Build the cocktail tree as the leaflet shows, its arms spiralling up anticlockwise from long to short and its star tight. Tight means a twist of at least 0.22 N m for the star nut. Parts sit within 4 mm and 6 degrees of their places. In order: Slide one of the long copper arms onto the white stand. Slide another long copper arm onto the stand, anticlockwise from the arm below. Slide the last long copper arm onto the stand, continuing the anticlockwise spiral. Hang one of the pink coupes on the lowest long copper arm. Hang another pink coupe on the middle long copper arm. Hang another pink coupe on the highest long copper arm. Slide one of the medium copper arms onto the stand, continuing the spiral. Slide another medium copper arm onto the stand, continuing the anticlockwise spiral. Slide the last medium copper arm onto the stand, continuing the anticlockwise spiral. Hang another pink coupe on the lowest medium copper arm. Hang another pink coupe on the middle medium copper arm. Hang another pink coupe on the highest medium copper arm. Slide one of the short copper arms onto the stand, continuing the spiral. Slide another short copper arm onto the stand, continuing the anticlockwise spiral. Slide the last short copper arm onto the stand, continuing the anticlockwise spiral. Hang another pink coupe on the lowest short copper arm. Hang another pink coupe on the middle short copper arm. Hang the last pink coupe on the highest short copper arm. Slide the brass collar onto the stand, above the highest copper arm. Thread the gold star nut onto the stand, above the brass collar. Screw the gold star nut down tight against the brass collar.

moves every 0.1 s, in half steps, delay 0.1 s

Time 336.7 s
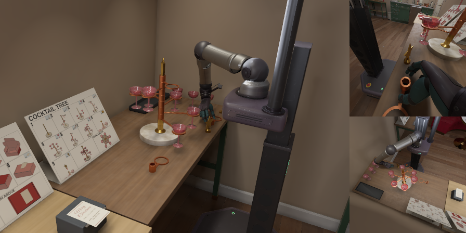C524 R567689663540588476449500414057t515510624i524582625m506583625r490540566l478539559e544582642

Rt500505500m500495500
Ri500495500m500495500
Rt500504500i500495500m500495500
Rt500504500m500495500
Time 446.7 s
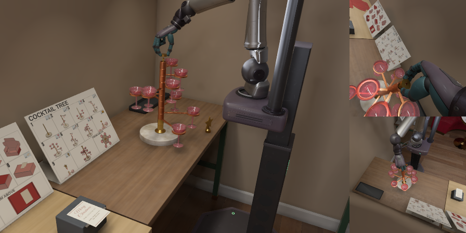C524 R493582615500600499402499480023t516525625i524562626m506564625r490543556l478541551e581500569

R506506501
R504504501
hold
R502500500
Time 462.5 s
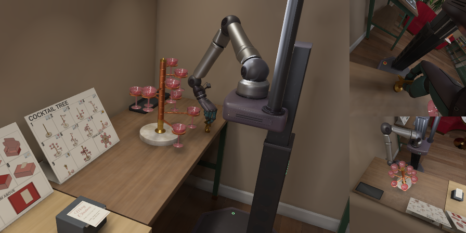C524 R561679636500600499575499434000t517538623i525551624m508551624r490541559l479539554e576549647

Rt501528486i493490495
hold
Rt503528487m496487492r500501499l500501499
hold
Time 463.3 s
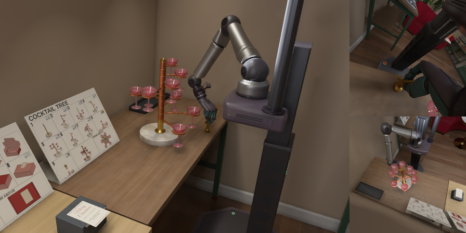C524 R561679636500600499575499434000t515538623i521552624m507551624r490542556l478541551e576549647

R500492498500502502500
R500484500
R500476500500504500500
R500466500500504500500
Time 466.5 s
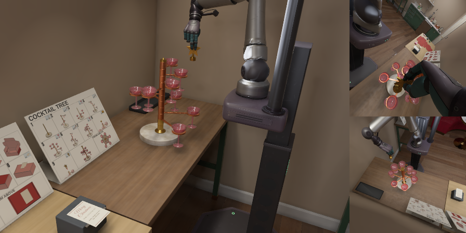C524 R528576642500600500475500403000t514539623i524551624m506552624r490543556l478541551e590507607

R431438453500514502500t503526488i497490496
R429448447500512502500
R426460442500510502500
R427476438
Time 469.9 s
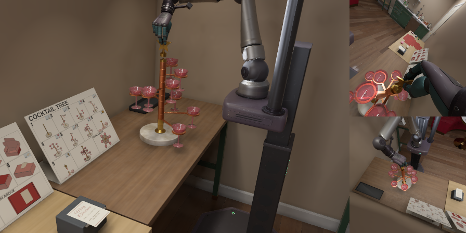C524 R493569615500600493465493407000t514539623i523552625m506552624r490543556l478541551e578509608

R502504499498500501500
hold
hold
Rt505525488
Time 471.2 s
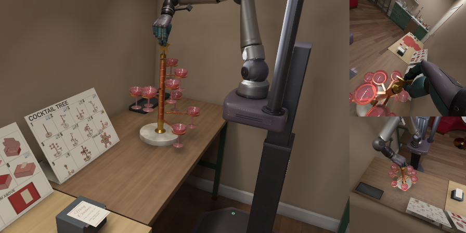C524 R493571615499600491465491407000t515538623i523552625m506551624r490543556l478541551e578510609

hold
hold
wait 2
R502504499500504500500
R502504499500510500500
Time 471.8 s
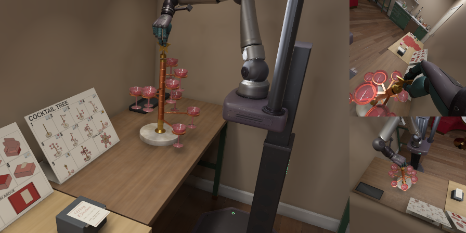C524 R493571615499600491465491407000t515539623i523552625m506551624r490543556l478541551e578510609

R502504499500520500500
R502504499500528500500
R502504499500536500500
R502500499500542500500
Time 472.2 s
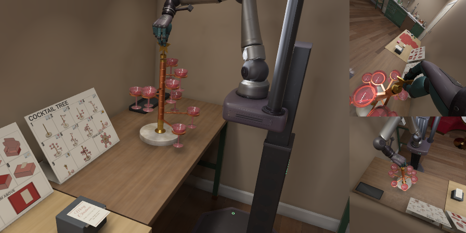C524 R493571615499600491457491410000t515538623i523552625m506551624r490543556l478541551e580508607

R501496502500546500500t503525489i497485493m499487493
R500496502500548500500
R501496502500548500500
R502496500500546500500t502525488i498484492m499487492
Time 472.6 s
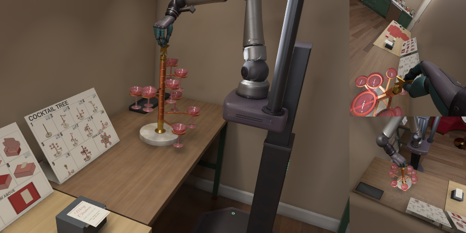C524 R493572614497600491436491424000t516540623i521551625m506550624r490543556l478541551e584505600

R501496502500546500500
R502496500500546500500
R502496500502548500500
R502496500502548500500t502526488i497486493
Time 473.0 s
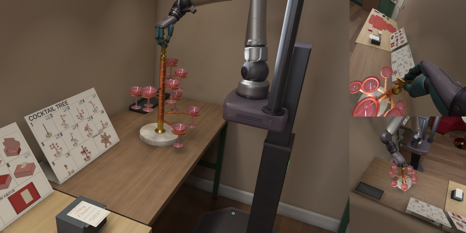C524 R493572614495600492416491447000t515539623i522551624m506550624r490543556l478541551e589501588

R502496500500546500500
R502496500500546500500
R501496502500546500500i498484492
R501496502500546500500
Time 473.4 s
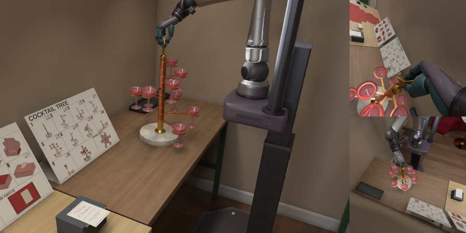C524 R493572614493600494405492469000t515539623i521551624m506550624r490543556l478541551e591500581

R501496502500546500500
R501496502502546500500i497488495
R502496500502546500500
R502496500500546500500
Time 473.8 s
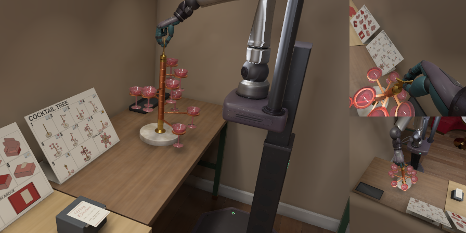C524 R493572615492600497400492499000t515539623i523550625m506550624r490543556l478541551e595499571

R502496500500546500500
R501496502500546500500
R501496502500542500500
R501496502500538500500
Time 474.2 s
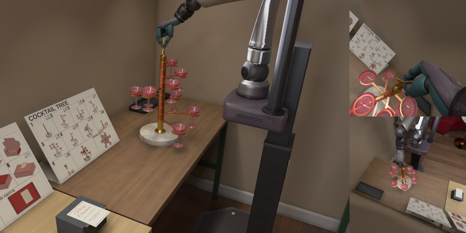C524 R492572615492600498403492523000t515539623i523550625m506550624r490543556l478541551e596499567

R502496500500530500500
R502496500502522500500
hold
R502496500500506500500
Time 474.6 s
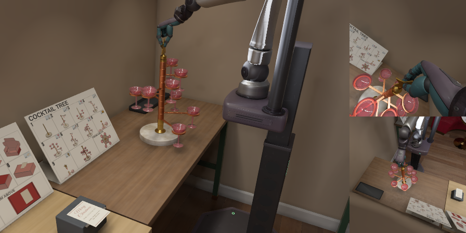C524 R492572615492600500409492541000t515539623i523550625m506550624r490543556l478541551e597499565

hold
hold
hold
R502496500500504500500
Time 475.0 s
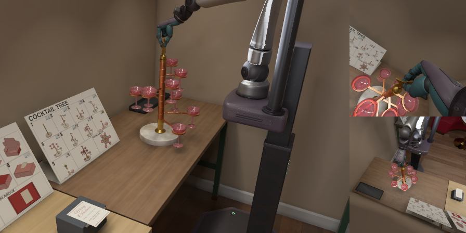C524 R492572615492600500410492543000t515539623i523550625m506550624r490543556l478541551e597499564

R502496500500510500500
R502496500500520500500
R504496501500528500500
R504498501500534500500
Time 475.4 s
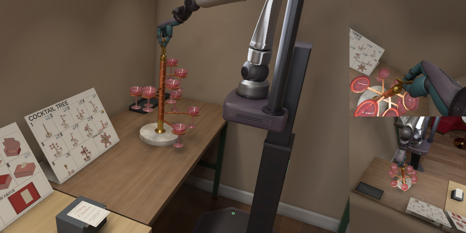C524 R492572615492600501413492549000t515539623i523550625m506550624r490543556l478541551e598499564

R504498501500540500500
R504498501500544500500e493500494
R504498501500546500500e490498499
R504498501500546500500
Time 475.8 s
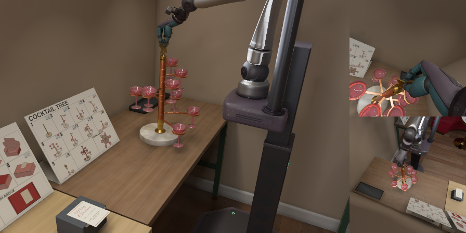C524 R493572615492600503427493568000t515539623i523550625m506550624r490543556l478541551e597499563

R502498500500546500500
R502498500500546500500
R502498500500546500500
R502498500500546500500
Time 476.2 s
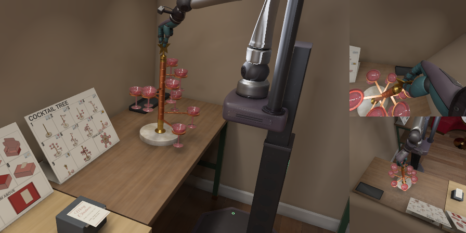C524 R493572615494600505450493586000t515539623i523550625m506550624r490543556l478541551e595499569

R502496500500546500500
R502498500500546500500
R502498500500546500500
R502498500500546500500
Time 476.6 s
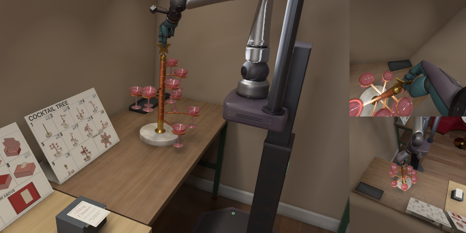C524 R493572616495600507475492597000t515539623i523550625m506550624r490543556l478541551e591500583

R504498501500546500500
R504498501500546498500
R504498501500546498500e448520549
R504498501500546498500e447520544
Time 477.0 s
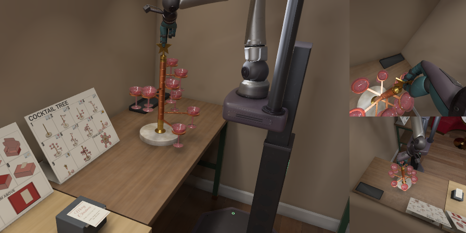C524 R493572616497600508498492600000t514539623i523550625m506550624r490543556l478541551e585501589

R504498499498544500500
R504498499498542500500
R504498499498536500500
R504498499500528500500
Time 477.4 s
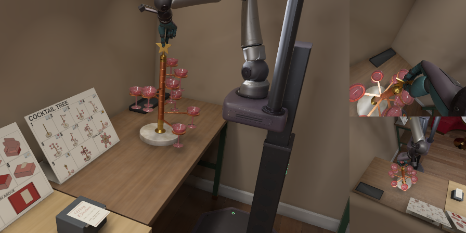C524 R493572616499600508523492597000t514539623i523550625m506550624r490543556l478541551e577505596

R502498500500520500500
R502498500500512500500
hold
hold
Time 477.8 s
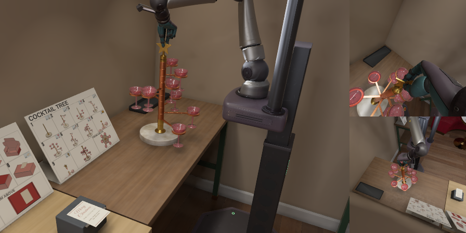C524 R493572616500600508534492594000t514539623i523550625m506551624r490543556l478541551e573506597

hold
R502500500t502514495i499494497m499493496
Rt501500500i500499500m500499500
Rt500498500i500502500m500502500
Rt500496500i500504500m501504500
Rt500490500i500512500m500513500r500499502l500499501
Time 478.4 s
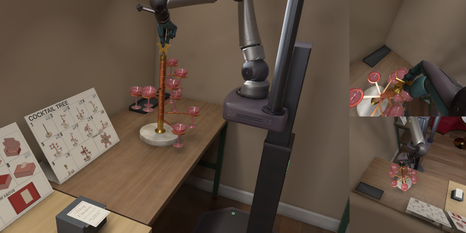C524 R493572616500600508535492594001t514536624i523552625m506553625r490543556l478541551e572506597

R504498499t501476500i500529500m500522500r500498506l501497503
Rt501469501i501531501m500531501r500499505l500498507
Rt501464500i500535501m500532501r500499505
Rt500473499i500530499m500532501r500499505l500500504
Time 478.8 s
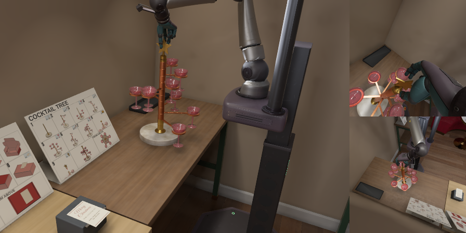C524 R493572616500600508535492594066t515504625i524586626m506585626r490542562l479539557e572506597

Rt500484498m500521500l500500502
Rt500494498l500500502
hold
Rm500501499
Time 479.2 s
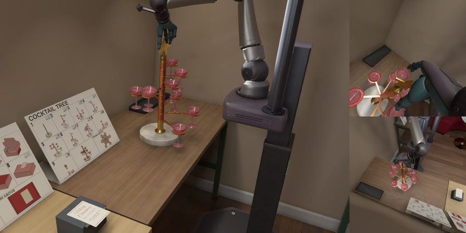C524 R493572616500600508535492594096t515489623i524606624m506605626r490541565l479539559e572506597

R502500500500496500500t500499500
R502500500500490500500
R504500501500484500500
R504498501500478500500
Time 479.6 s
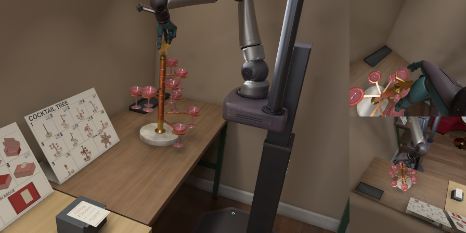C524 R493572616500600508532492595096t515487623i524606624m506606625r490541566l478539560e573506597

R504498501498470500500
R502498500498464500500e538488487
R502498500496458499500e546486483
R502500500496454499500e549486478
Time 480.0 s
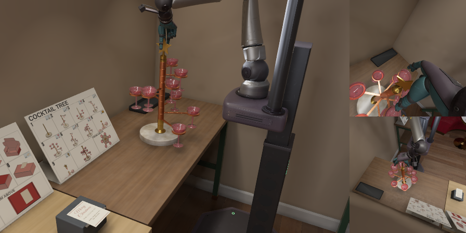C524 R493572616499600507514493599096t515488623i524606624m506606625r490541566l478539560e578504595

R502500500496452501500e551484470
R502500499496450501500
R502500499496450499500
R502498499494452499500
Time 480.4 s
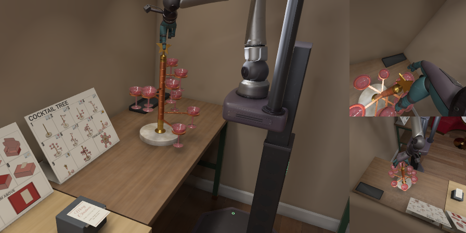C524 R493572616498600504486496599096t515488623i524606624m506606625r490541566l478539560e586502590

R502498500495452497500
R502498500496452499500
R502498500496452499500
R502500499498452500500
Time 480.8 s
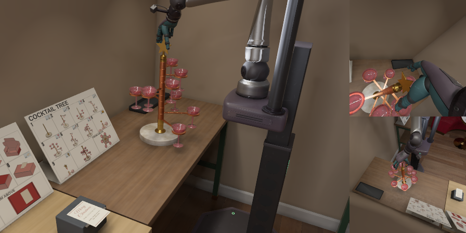C524 R493572615499600500455499589096t515488623i524606624m506606625r490541566l478539560e594499580

R502500499499450498500
R502500500498450500500
R500498502500450500500
R500496502500452502500
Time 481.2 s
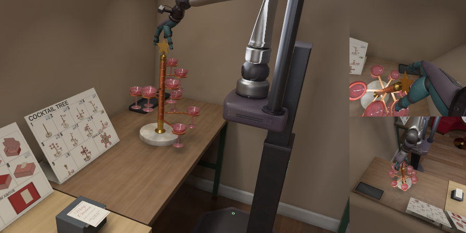C524 R493572615500600499431501573096t515488623i524606624m506606625r490541566l478539560e595499568

R501498502501452502500
R502498500500452502500
R502498500500450500500
R502498500500450500500
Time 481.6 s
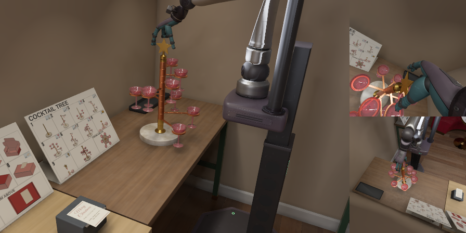C524 R493572615500600499414501550096t515488623i524606624m506606625r490541566l478539560e595499566

R502500500500450500500
R502500500500452502500
R502498499500452502500
R502498500500452502500
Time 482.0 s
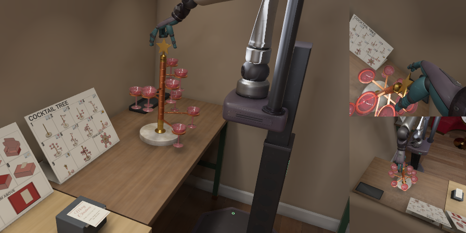C524 R493572615500600499404500527096t515488623i524606624m506606625r490541566l478539560e595499569

R502498500500450500500
R501498502500450500500
R502500500500450500500e502506563
R502500500500452502500e503508567
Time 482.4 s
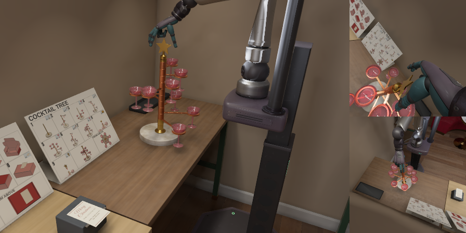C524 R492572615500600499400500498096t515488623i524606624m506606625r490541566l478539560e595499576

R504500499500452502500
R504498499500452502500
R504498499500450500500
R502498499500450500500
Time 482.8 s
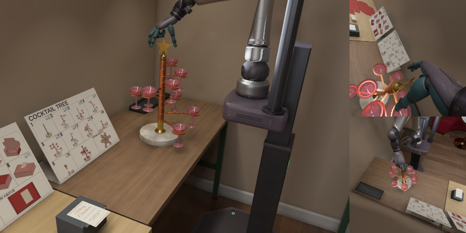C524 R493572615500600500405500470096t515488623i524606624m506606625r490541566l478539560e595500587

R502500499500452500500
R504500499500452500500t500502501i500496502m500498501
R504500499500452500500t500509502i500492502m500495501r500500499l501500499
R504498499500452500500t500510501i500493501m500492500r500500501l501500500
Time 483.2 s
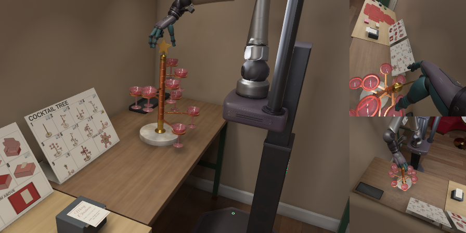C524 R493572614500600500417500444096t515489623i524604625m506605626r490541566l478539560e594504599

R502500499500452500500t500507501i500498500m500496500
R502500499500452500500t500510499i500496498m500489499
R502500499498450500500t500504500m500489500
R502500499498452500500t500511500m500488500
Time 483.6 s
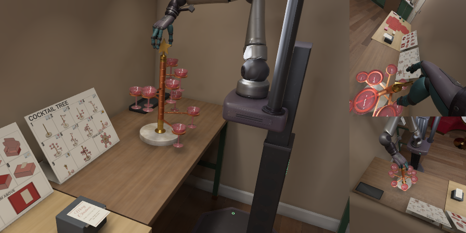C524 R493572614500600500439500421074t515503624i523592626m506592625r490541566l479539560e590510612

R504500499500452500500t500505500i500493499m500490500
R504498499500456500500t500511500i500488500m500488500
R504498499500462500500t500510500i500488500m500495500
R504498499500472500500t500510500i500489500m500495500
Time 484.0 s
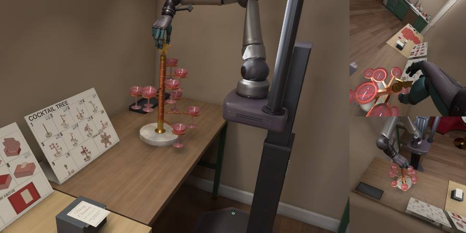C524 R493572614500600499460499408056t515511625i523583625m506580625r490541566l479539560e586513618

R502498499500478500500t500503500i500495500m500495500
R502498499500486500500t500502500i500496500
Rm500499500
Rt500510498i500494499m500496499r500500498l500500499
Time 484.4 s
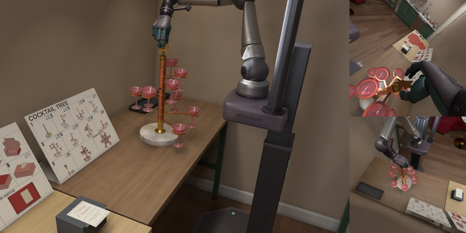C524 R493572614500600499472499404043t515517625i523575625m506575625r490541566l479539560e583516621

Rt500503500i500498500m500498500r500500499l499500500
Rt500509499i500495500m500494499r500500498l500500498
Rt500497501i500502501m500501501r500500501l500500501
Rt500503500i500496500m500496500
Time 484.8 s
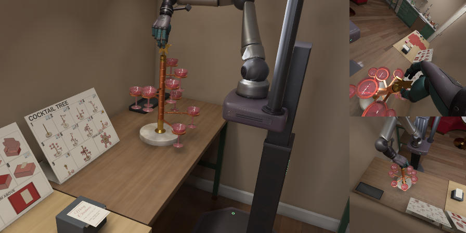C524 R493572614500600499472499404032t515524624i523571625m506571625r490541565l479539559e583516621

Rt500503500i500495500m500496500l500500501
Rm500495500
Rt500504500i500495500m500495500
Rt500503500i500495500m500495500
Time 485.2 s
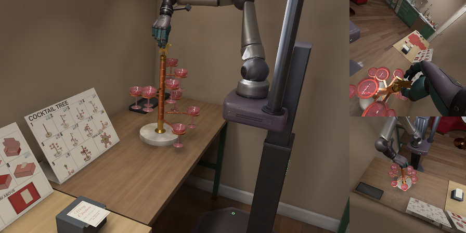C524 R493572614500600499472499404025t516527624i523566625m506567625r490541566l479539560e583516621

Rt499503500i500495500m500495500
Rt499503500i500495500m500495500
Rt500503500i500495500m500495500
Rt500504500i500494500m500495500
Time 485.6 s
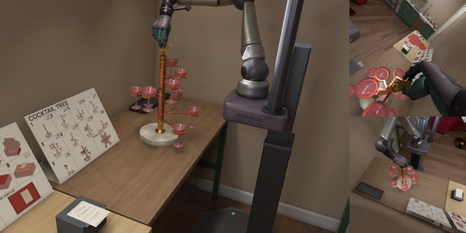C524 R493572614500600499472499404016t515530624i524560626m506561625r490541566l479539560e583516621

Rt500504500i500494500m500495500
Rt500504500i500494500m500495500
Rt500504500i500494500m500495500
Rt500504500m500495500
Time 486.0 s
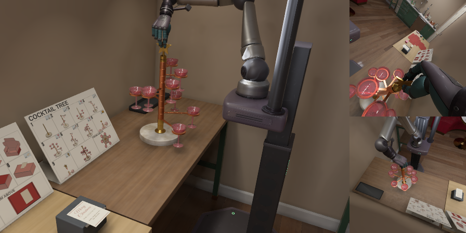C524 R493572614500600499472499404003t515535624i524553626m506554625r490541566l479539560e583516621

Rt500504500i500498499
Rt501506498i499494498m500498498
Rt502518493i497489496m500493495r500500497l500500498
Rt504529486i496485493m499488492
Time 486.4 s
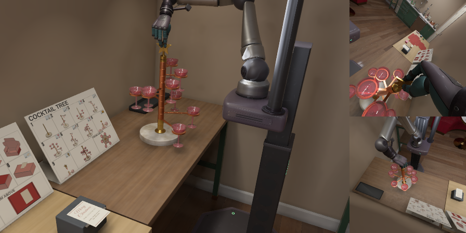C524 R493572614500600499472499404000t515536624i524550626m506552624r490541566l479539559e583516621

Rt504531485i495484493m499488493l501500497
Rt504532485i493483492m498486493r500500497
Ri492485493l501501497
Rt504531485i493484492r500500497
